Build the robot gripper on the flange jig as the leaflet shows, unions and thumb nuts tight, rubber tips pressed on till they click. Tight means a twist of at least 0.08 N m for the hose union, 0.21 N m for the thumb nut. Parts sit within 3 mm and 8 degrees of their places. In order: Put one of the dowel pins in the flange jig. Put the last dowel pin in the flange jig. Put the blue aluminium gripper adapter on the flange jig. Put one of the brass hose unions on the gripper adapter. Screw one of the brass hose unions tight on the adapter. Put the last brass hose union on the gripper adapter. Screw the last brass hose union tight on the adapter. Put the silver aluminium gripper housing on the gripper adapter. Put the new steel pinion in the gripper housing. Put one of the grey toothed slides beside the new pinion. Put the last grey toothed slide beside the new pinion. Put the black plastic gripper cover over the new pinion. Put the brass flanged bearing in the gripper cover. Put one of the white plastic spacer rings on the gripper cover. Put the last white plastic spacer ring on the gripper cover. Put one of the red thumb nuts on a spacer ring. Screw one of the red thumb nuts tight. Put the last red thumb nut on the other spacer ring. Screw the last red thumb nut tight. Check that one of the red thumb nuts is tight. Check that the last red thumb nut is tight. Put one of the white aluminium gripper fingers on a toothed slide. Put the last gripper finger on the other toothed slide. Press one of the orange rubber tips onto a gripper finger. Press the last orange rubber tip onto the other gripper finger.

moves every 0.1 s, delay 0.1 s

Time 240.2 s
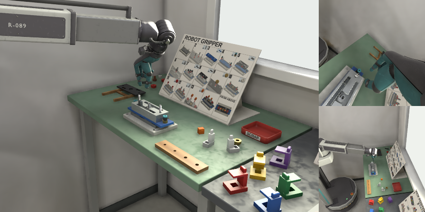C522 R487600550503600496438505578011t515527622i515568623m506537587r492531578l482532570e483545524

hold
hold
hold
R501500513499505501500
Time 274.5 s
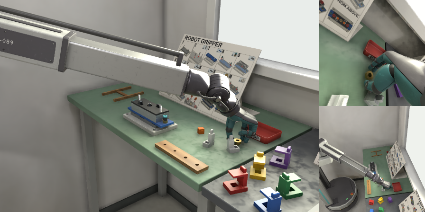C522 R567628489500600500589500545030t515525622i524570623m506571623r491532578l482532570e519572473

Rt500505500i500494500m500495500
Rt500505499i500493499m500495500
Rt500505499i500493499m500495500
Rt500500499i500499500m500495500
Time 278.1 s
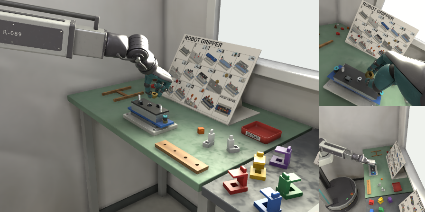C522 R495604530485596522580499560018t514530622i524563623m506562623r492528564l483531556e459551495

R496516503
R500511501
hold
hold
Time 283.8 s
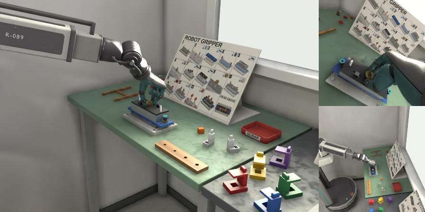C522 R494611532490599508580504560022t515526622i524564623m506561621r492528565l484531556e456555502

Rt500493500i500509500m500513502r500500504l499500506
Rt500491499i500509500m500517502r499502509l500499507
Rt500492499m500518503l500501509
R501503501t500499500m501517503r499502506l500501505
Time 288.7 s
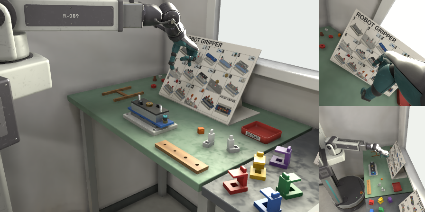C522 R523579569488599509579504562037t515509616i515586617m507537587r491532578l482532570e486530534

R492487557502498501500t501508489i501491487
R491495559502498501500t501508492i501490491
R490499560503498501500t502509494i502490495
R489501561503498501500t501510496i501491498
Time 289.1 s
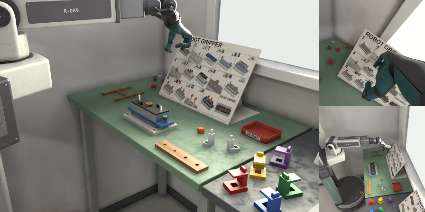C522 R520577591487599511577503564022t517519606i517575606m507537587r491532578l482532570e485527553

R489503562503498501500t500501500i501498499m500499499l500501500
R489503562503498501500t499500500i500499500m500499498r500499498l500500499
R488501563503498501500t500502499i500498500m499500500r500500499l500500501
R489501562503498501500t500504499m500500501l500500501
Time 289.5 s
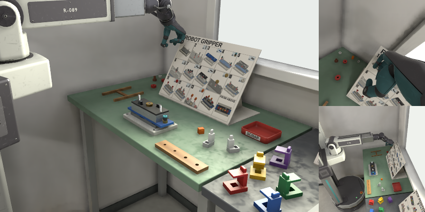C522 R514577621485598514575502566015t517523604i517570605m506536586r491531578l482532570e484528575

R491501561502498501500i500500501
R491501560503498501500t501500500i500499500m500500499r500500499l501500500
R491501560503498501500m500501500r500499500
R491502560503498501500m500501500
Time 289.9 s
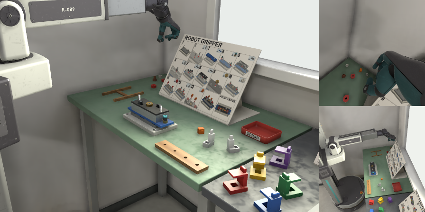C522 R510577644483597515573502568013t517524604i517570605m506536586r492531578l482532570e484529597

R491505561503498501500t500501500m500500499r500500499
R491516557502498501500m500500501r500500499
R492529550502498501500i500499500m500499500
R494543539503498501500m500499499r500500498l500500499
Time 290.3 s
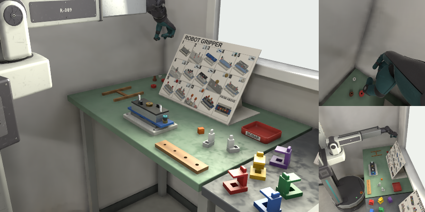C522 R506586670481597517570501571012t518525604i517569605m507536586r492531578l482532570e483535618

R496553528503498501500t500501500m500500501r499500500l500501501
R497557518m500501501
R499554510501499501500r500500501
R500548504
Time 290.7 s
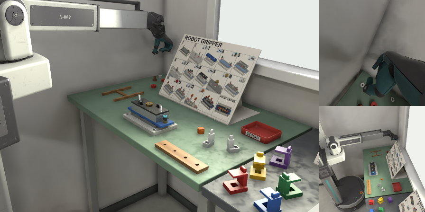C522 R505609678479596519569501573011t517526604i517569605m507536587r491531579l482532570e484555626

R501541501501500500500
R502532500502500500500r500500499
R502525500
R502515499
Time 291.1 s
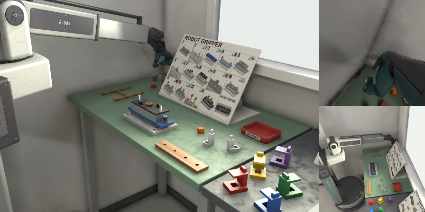C522 R505622678479596520569500573011t518526604i517569605m507537587r491531578l482532571e485568626

hold
hold
hold
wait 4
R502510498
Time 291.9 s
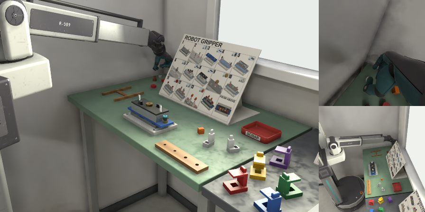C522 R505622678479596520569500573011t518526604i517569605m507537587r491531578l482532571e485569626

R502520497499499500500
R501523498
R501519499
R501516499
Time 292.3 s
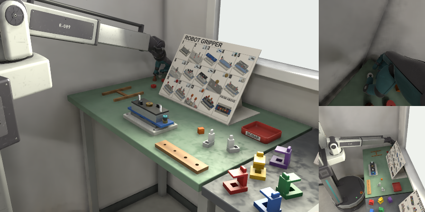C522 R506631677479596519568500573011t518526604i517569605m507537587r491531578l482532571e486576626

R501513500
R500506500
Ri500501501
R500503500
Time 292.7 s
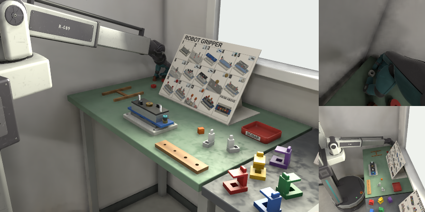C522 R506633677479596520568500573011t518526604i518568604m507537587r491531578l482532571e486579626

hold
hold
Rt499500500
R499502500i499502502
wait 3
R500503500t500503500i500497500
R500503500500500501500t501505500i501496500
hold
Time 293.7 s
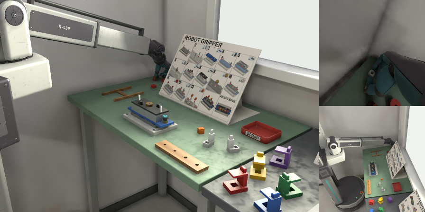C522 R506633677479596520568500573008t517529604i518567605m507537587r491531578l482532571e486579626

Ri500496500
Rt500502500i500496500
Ri500496500
Rt500502501i501496500
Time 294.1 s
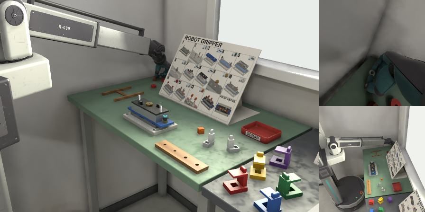C522 R506634677478596520568500573002t518532603i518562604m507537587r491531578l482532571e486579626

Rt500499500i500499500
Rt500501499i500498499m500498496r500499496l501499497
R500500500l501499496
R500496500t500504499i501497499m500498496r500499496
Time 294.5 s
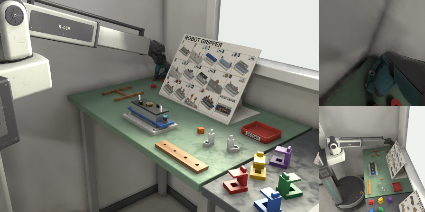C522 R506633677478596520568500573001t518532603i519561604m507535584r491531575l482532567e486579626

R500492501t500503500m500498496r500499496l501499496
R500490501t500502500i500498500m500498496r500499496
R500490500i500498499r500499496l501500498
R501490499m500500498r500500497
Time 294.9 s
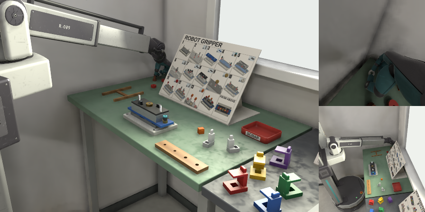C522 R505629677478596520568500573000t518533604i519561604m507533579r492530571l483531564e485576626

R501492499
hold
Rt500502499i501497499
hold
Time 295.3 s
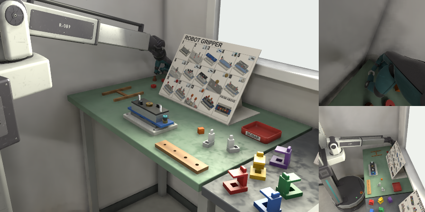C522 R506628677478596520568500573000t518534604i519560604m507533578r492530571l483531563e485574625

hold
R495495493
R490490485
R488488481
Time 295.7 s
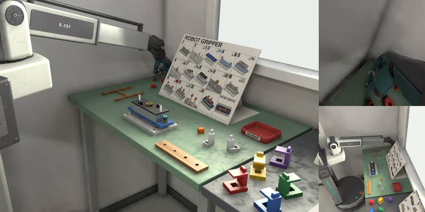C522 R503626674478596520568500573000t518534605i519560604m507533578r492530571l483531563e483572622

R489489481
R493493488
hold
R500500500
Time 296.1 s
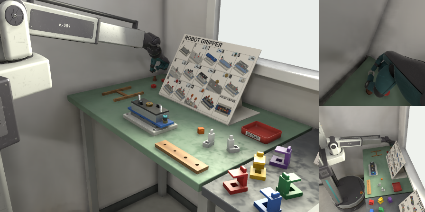C522 R500623669478596520568500573000t518534605i519560604m507533578r492530571l483531563e480569617

hold
hold
B491502500
B476506500
R498497498501501500500 B462510500
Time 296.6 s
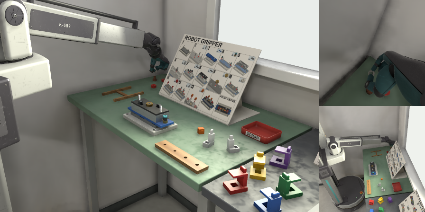C522 R497624666478596519568501573000t518534605i519560604m507533578r492530571l483531563e476569614

B456511500
B459510500
B471507500
B486504500
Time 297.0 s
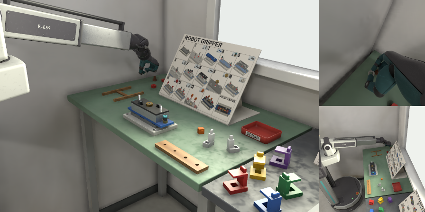C522 R484622655478595521569500573000t518534605i519560604m507533578r492530571l483531563e463570603

hold
hold
hold
hold
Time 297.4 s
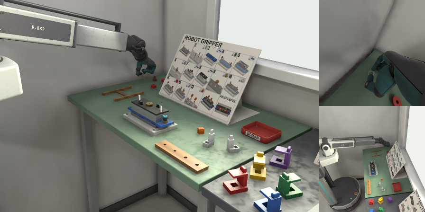C522 R483623655478595520569500573000t518534605i519560604m507533578r492530571l483531563e462570603

R500490494
R501480486499499501500
R502478471498497502500
R502481457497496502500
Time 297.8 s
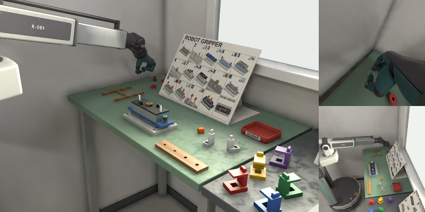C522 R482617651477595519568501573000t518534605i519560604m507533578r492530571l483531563e463564597

R502485446496496502500
R501488441495495503500
R501489439495494503500
R501489438494493503500t500503497i499498500
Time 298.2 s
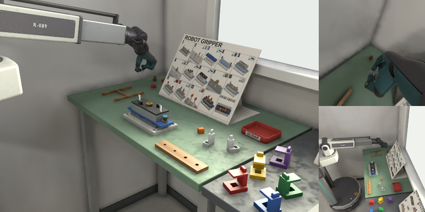C522 R482611627473596513563507577000t518534605i519560604m507533578r492530571l483531563e464556577

R502490437493493503500m500500499r500500498l501500500
R503491437493492504500t500503497r500500497
R503492437493492504500m500500498l501500499
R503491437493493503500r500500497
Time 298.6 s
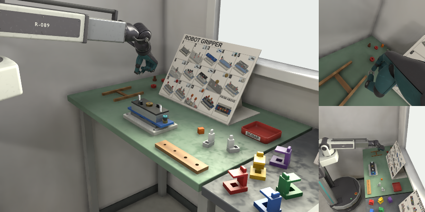C522 R482607600469595502554516583000t518534604i518561605m507533578r492530570l483531562e467551557

R503491439493493503500i501496498
R503491439493493503500
R502492440493493502500
R500493442494494502500
